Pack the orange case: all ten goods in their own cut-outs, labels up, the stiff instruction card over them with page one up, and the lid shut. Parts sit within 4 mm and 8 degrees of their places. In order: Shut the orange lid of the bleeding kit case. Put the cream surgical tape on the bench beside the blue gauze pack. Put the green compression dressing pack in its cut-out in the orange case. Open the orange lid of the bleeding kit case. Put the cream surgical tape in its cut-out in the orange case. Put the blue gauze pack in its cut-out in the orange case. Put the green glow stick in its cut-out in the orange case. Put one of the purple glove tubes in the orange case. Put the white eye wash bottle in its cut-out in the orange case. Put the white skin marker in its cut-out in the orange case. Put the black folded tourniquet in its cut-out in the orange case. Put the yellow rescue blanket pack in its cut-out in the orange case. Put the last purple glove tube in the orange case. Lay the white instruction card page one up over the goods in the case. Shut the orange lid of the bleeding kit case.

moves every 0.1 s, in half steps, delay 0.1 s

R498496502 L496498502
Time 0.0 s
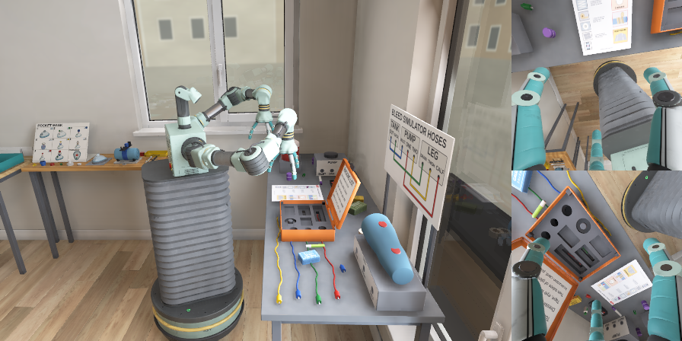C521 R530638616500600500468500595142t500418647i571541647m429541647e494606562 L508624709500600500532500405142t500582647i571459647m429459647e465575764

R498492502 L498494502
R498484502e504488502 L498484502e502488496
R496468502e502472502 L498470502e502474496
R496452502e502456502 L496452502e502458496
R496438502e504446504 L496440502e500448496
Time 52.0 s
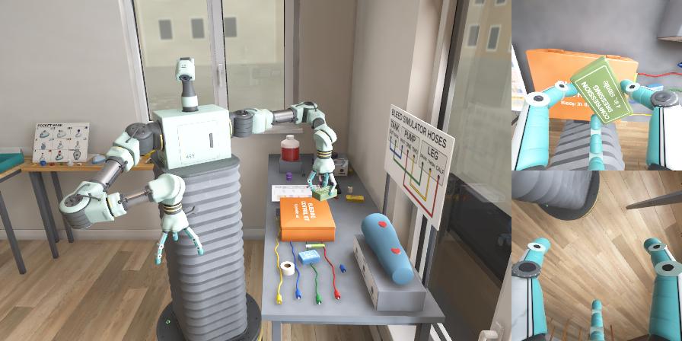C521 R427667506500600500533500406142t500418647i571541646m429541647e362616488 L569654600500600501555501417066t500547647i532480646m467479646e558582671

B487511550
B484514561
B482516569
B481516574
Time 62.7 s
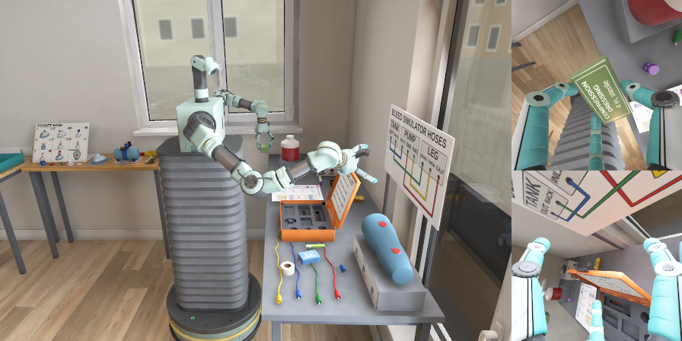C521 R598618568567542561473591467142t500418647i571541646m429541647e494622540 L506654771500600500600500504066t500547647i532480646m468479646e442582798

hold
hold
hold
R481510490494494503500t500509500i492495501m507496500
R466522482485488504500t500512500i489493501m510494500
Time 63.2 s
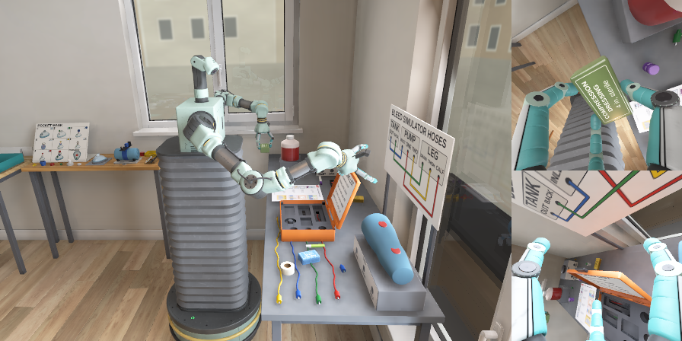C521 R598618567567543561473590467142t500420647i569540647m431540647e494622539 L506654771500600500600500504066t500547647i532480646m468479646e442582798

R443540469477480508500t500511500i490494500m509495499
R430550462471476509500t500508499i491495499m508495499
R422560455467472510500t500506499i491495499m509495499
R421564453467470510500t500505500i490495500m510494500
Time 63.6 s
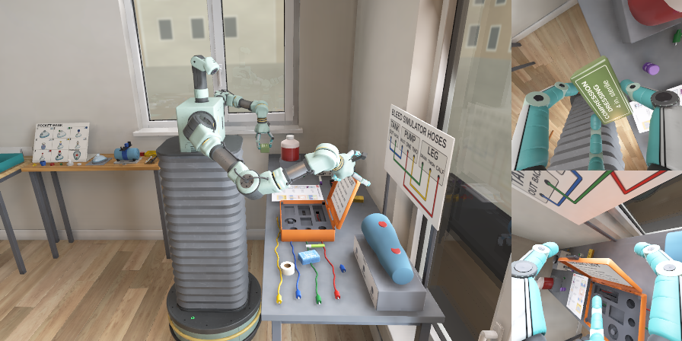C521 R587626562557555561474583450115t500433646i556532647m443533647e488619532 L506654771500600500600500504066t500547647i532480646m468479646e442582798

R419566451465468510500t500506500i490494500m510494500
R417566452464468512500t500507500i489494500m511494500
R419564453464468512500t500508500i490494500m510494500e465480470
R419564453464468512500t500508500i491494500m510494500e467482472
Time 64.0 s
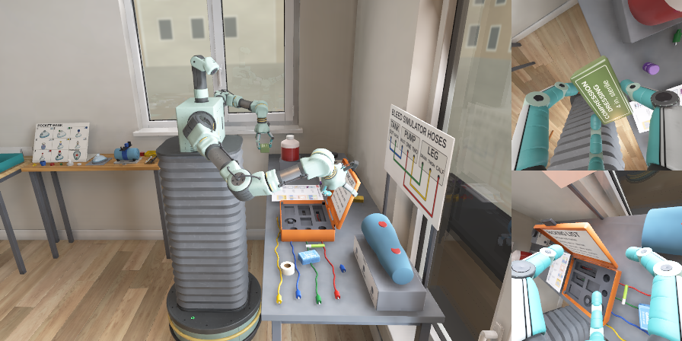C521 R576637554544568558479571433094t500440646i545526647m454527647e481616526 L506654771500600500600500504066t500547647i532480646m468479646e442582798

R419564453464468512500t500508500i496497500m504497500e467482474
R419566453464468512500t500509500i496498500m504498500e464486476
R419566453464468512500t500509500m503499500e464482476
R419566455464470512500t500502500i496498499m504498499e464486478
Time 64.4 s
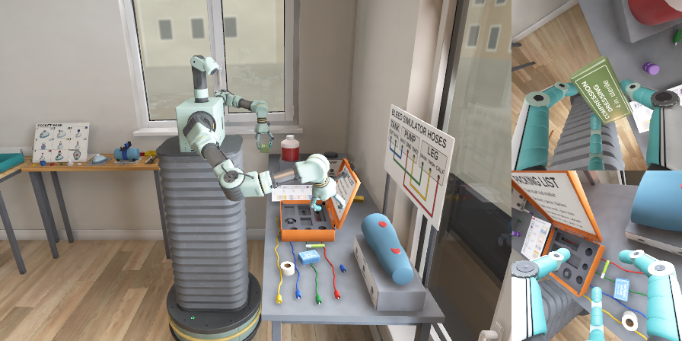C521 R561650545528583548491552415075t500452646i538522647m461522647e474613521 L506654771500600500600500504066t500547647i532480646m468479646e442582798

R419564455462470512500t500511498i483490496m518490496
R416564456463470510500t500502500i498498500m502498500
R417564454463468510500t500513499i489494498m511493498 Li500506499
R417564454465468510500t500499501i509505502m491505502
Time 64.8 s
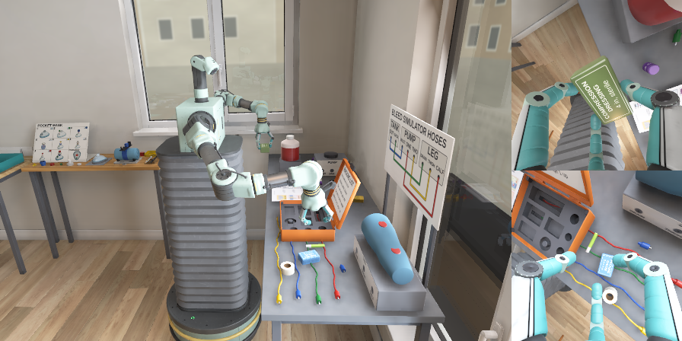C521 R549660538517592535502535406058t500458646i530517645m470517645e467610517 L506654771500600500600500504066t500547647i532480646m468479646e442582798

R417566454464468512500m493504501
R415566454464470512500
R416564456464470512500
R422560459467472510500t500499500i501501500
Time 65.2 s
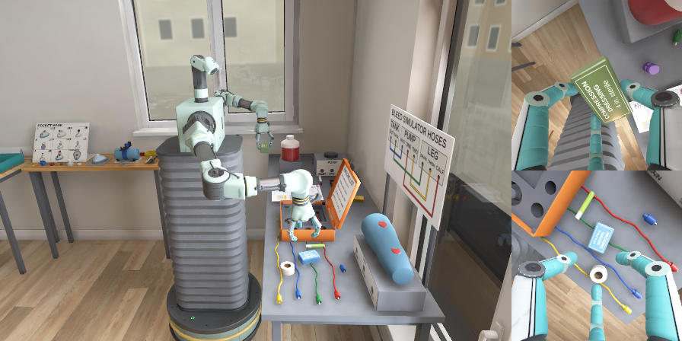C521 R535672530507598517518515403068t500458646i537521647m464521646e460608514 L506654771500600500600500504066t500547647i532480646m468479646e442582798

R435550467473476509500
R449538474479480508500
R468522484485488504500
hold
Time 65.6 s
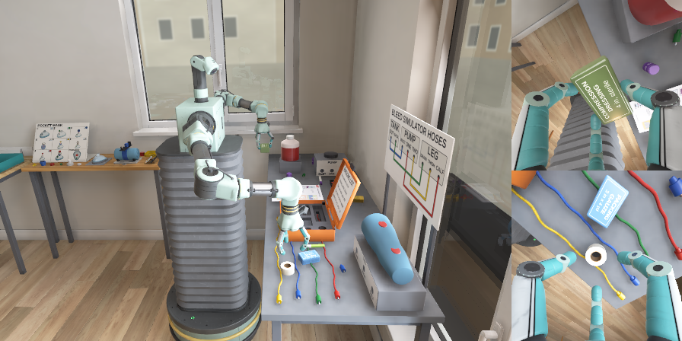C521 R524680524500600502531502405069t500457646i537522647m463521646e455607512 L506654771500600500600500504066t500547647i532480646m468479646e442582798

hold
hold
R496522500
R494548497
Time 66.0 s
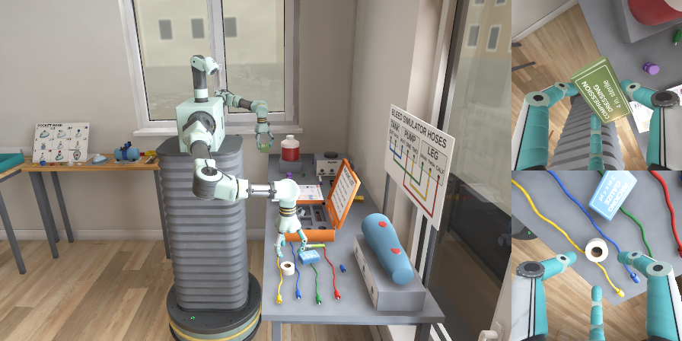C521 R523681523500600499532500405069t500457646i537522647m463521646e455607512 L506654771500600500600500504066t500547647i532480646m468479646e442582798

R494576497
R496584498
R496580498
R498564500
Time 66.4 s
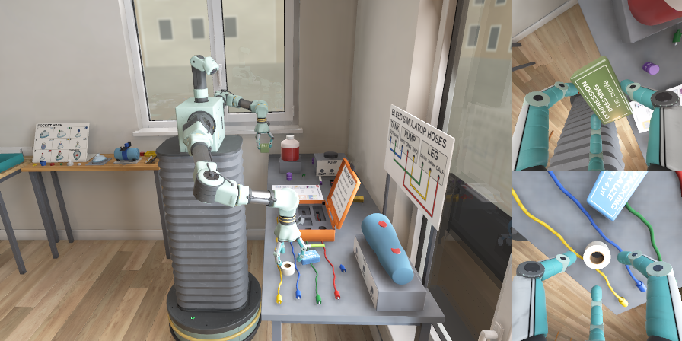C521 R523693523500600500532500405069t500457646i537522647m463521646e456614515 L506654771500600500600500504066t500547647i532480646m468479646e442582798

R498540500
hold
hold
hold
